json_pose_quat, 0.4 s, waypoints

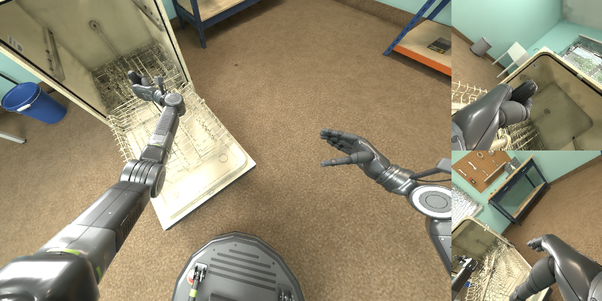R 561 -192 374, 10 97 -24, 98 -14 -15, 96, tips 15 -12 123, 21 106 124, 4 106 125, -13 107 122, -28 104 102. L 791 515 400, 86 51 5, 51 -86 -9, 0, tips 37 -76 93, 21 -40 67, 5 -38 65, -10 -36 54, -28 -33 56. Camera 327 17 801, 39 17 -91, 18 -98 -11
{"right": {"position": [0.561, -0.192, 0.374], "rotation": [0.448, -0.624, -0.478, -0.427], "gripper": 0.096, "thumb": [0.015, -0.012, 0.123], "index": [0.021, 0.106, 0.124], "middle": [0.004, 0.106, 0.125], "ring": [-0.013, 0.107, 0.122], "little": [-0.028, 0.104, 0.102]}, "left": {"position": [0.791, 0.515, 0.400], "rotation": [0.221, -0.672, -0.151, -0.691], "gripper": 0.000, "thumb": [0.037, -0.076, 0.093], "index": [0.021, -0.040, 0.067], "middle": [0.005, -0.038, 0.065], "ring": [-0.010, -0.036, 0.054], "little": [-0.028, -0.033, 0.056]}}

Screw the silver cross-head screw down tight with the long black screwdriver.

{"right": {"position": [0.561, -0.191, 0.375]}, "left": {"position": [0.801, 0.480, 0.396], "rotation": [0.029, -0.684, 0.033, -0.729], "thumb": [0.033, -0.083, 0.087], "index": [0.023, -0.040, 0.059], "middle": [0.005, -0.041, 0.062], "ring": [-0.010, -0.038, 0.053]}}
